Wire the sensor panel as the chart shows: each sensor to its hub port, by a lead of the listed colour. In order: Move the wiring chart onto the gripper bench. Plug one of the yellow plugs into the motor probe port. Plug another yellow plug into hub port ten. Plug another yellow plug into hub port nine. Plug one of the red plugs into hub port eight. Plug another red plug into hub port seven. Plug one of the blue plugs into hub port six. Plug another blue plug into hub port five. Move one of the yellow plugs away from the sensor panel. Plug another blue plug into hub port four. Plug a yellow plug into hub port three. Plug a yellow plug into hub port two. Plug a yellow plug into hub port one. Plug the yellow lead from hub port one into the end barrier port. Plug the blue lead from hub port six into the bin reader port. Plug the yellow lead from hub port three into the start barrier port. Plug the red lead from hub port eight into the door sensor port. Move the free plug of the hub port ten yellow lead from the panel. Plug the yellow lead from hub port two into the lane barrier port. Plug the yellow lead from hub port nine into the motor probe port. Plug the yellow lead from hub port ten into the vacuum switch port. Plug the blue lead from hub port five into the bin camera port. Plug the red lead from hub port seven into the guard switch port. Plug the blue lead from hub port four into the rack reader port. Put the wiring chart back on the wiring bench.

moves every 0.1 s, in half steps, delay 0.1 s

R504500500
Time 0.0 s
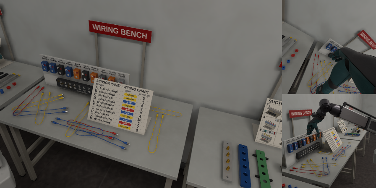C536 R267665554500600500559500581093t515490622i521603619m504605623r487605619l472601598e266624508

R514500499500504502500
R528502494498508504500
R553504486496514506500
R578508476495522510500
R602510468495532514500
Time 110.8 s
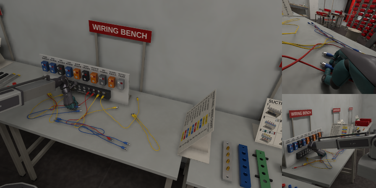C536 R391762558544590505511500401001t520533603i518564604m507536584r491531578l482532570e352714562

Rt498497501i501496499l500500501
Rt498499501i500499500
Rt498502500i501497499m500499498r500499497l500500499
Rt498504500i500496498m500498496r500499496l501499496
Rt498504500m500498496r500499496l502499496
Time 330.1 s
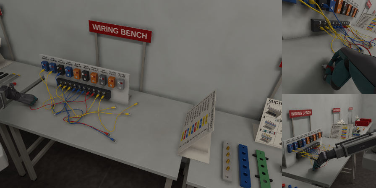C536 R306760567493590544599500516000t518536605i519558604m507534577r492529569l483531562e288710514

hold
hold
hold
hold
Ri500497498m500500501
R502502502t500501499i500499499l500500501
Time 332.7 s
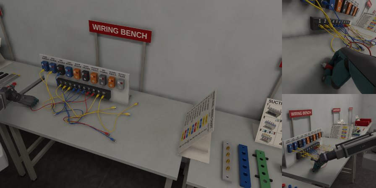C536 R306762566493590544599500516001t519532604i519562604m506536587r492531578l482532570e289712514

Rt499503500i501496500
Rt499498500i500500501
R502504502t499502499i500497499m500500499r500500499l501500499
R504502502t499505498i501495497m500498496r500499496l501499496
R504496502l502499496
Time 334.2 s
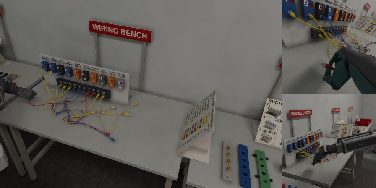C536 R306747566493590543599500516000t518535604i519559604m507534577r492529570l483531562e289699513

hold
hold
R508490499t500503498i501495497m500500501l500501501
R518476497498502502500t500504498i501494497m500500499r500500497l501500500
R532462494496506504500m500499497l501500498
R543450491496508504500m500499496r500499496l501500497
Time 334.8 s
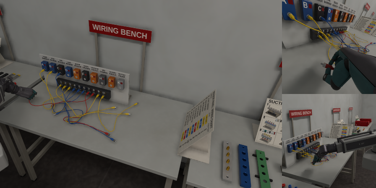C536 R308744566493590543599500515000t518535604i519559604m507534577r492529570l483531562e290697513

R555438486494508506500i501494497m500499496r500499496
R563430483493510509500t500505497m500500496r500500496l500500498
R573428478491510509500t500506497i501492496l500500498
R578430476491510509500t500507496i502491495m500500498r499500497
R584434475491510511500t500509495r499500497
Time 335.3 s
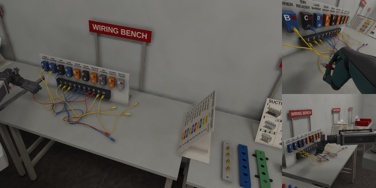C536 R322728561490592538599508507000t518535604i519559604m507533571r492529566l483531558e303681512

R586440477491510511500t501510495i502490494
R592448477495510510500t501511494i502489493m500500499
R596456474499512508500
R599466478503514508500t501509495i502490494
R599478488506518506500t501510494
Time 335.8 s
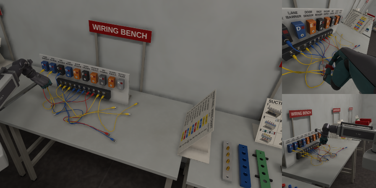C536 R346712555484593534598518497000t518536604i519558604m507533570r492528564l483531557e324666510

R599498504510524501500t501511494i502489493
R594516523512526495500
R582526546505526488500
R567530563497522482500
R548534574490518479500
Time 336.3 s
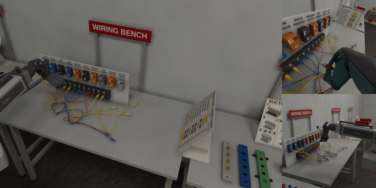C536 R370712558492590543596519479000t518536604i519558604m507533570r492528564l483531557e340667516

R534534578488514477500
R524526570490508481500
R517516559495504486500
R513508543
R510504527t501509494i502491494
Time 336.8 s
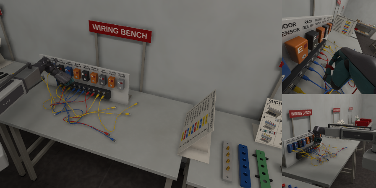C536 R380719576511593535595501468000t518536604i519558604m507533570r492528564l483531557e342675540

R507502513t500506496i501494496l501500500
Rt501505497i501495497
hold
Ri501494497
Rl501500501
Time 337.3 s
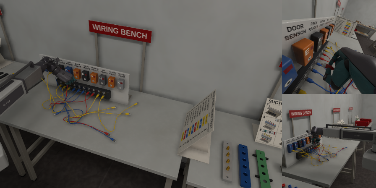C536 R381720580512593535595500468000t518536604i519559604m507533570r492528564l483531556e342676544

R504498506
R510498523
R515498537
R517498541
R517498535
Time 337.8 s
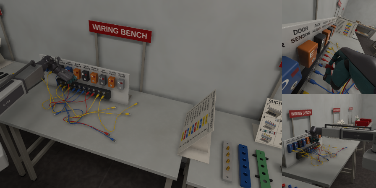C536 R382720584512593535595500468000t518536604i519559604m507533570r492528564l483531556e344675548

R512500523
R507500513
R505500508
R504500506
R502504506i501493496
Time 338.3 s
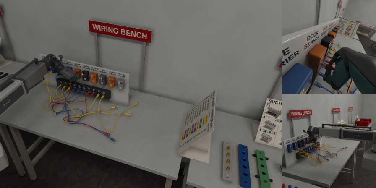C536 R384720590512593535595500468000t518536604i519559604m507533570r492528564l483531556e346675554

R502506506t501507496i502492495
Rt501508496i502491495
Rt501509495i502490494
Rt501510495i502489494
Rt501510494
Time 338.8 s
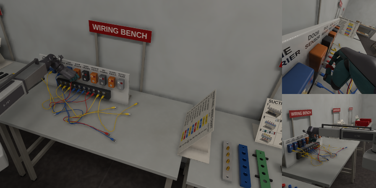C536 R384720591512593535595500467000t517536604i519559604m507533570r492528564l483531556e346676555

Rt502514492i503486491r500501499
Rt502517489i501483488
R503502508
R503502510t503517489
R503502514
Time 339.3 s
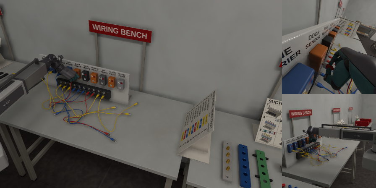C536 R385720591512593535595500467000t517536604i519558603m507533570r492529564l483531557e346676555

R505502516
R505502518
R505502518
R503502516
hold
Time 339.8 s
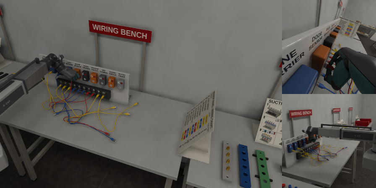C536 R385720593512593535594500467000t516536604i519558603m507533570r492529564l483531557e346676557

hold
R500504506
R498502500
R498502498
R498502498t502513492i502488492
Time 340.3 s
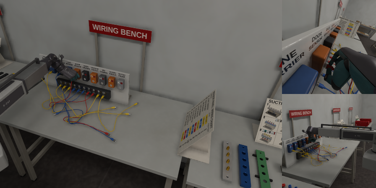C536 R385720593512593536595500467000t516537604i520557603m507533570r492529564l483531557e346676556

Rt500505498i500496498r500500499
R500502502t499500500i499500500r500500501l499500500
Rt499499500i499500500r499500500l499500500
Rt500498500i501500500r500500499l501500500
Rr500500499l501500500
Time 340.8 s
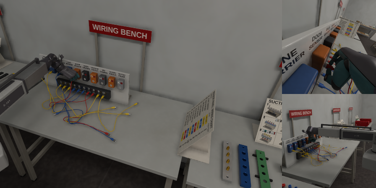C536 R385720593512593535595500468000t516535605i519560604m507533570r492529564l482531557e346676556

Rt500497500i500502500
Rt501493499i499506501m500500505r500500503l500500502
Rt501493501i498509502m500501510l500501506
Rt501495501i498509502m500502511r499501509l500501510
Rt501498500i499504501m500503510r499501508l500500506
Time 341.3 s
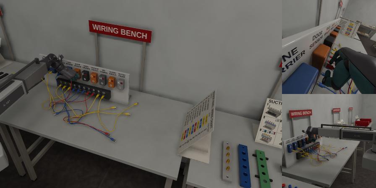C536 R384720593512593535595500468007t517528605i518567605m507533577r492529567l482531560e346676556

Ri499500500m499503507r499501505l500499506
Ri500498500m500501503r500501503l500500505
Rt500500499m500501503r500501503
Rr500501503
R502498498l500501502
R500498496
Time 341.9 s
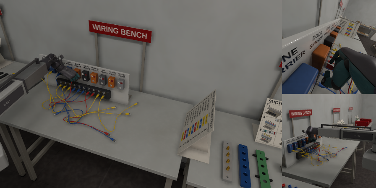C536 R384720593512593535595500468010t517527604i517568606m507536586r492531577l482531569e346676556

R495492486
R492484477l500501501
R489476465
R486470455
R482460443
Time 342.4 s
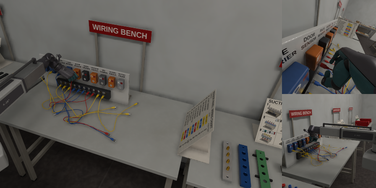C536 R382716587512593535595500468010t517527604i517568606m507536586r491531578l481532570e344673551

R479454433
R481458433
R483464439
R489474457
R496482472
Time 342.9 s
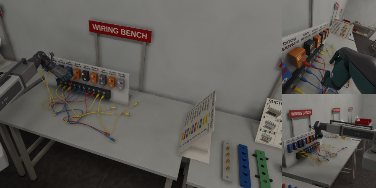C536 R377705570512593536595500468010t517527604i517568606m507536586r491531578l481532570e339664535

R501492486
hold
hold
hold
B501498500
B505492500
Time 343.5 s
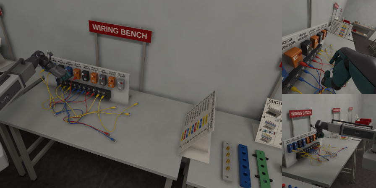C536 R376704568512593535595500468010t517527604i517568606m507536586r491531578l481532570e338662531

B510483500
B516474500
R506500500 B521466500
B526459500
B530453500
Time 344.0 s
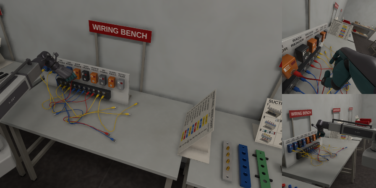C536 R389704567512593535595500468010t517527604i517568606m507536586r491531578l481532570e351662530

B532448500
B534444500
B536442500
B537442500
B535444500
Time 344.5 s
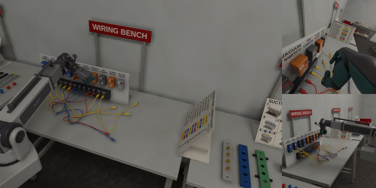C536 R422704564512593535595500468010t517527604i517568606m507536586r491531578l481532570e383662528

B534445500
B531450500
B528456500
B524462500
B519469500
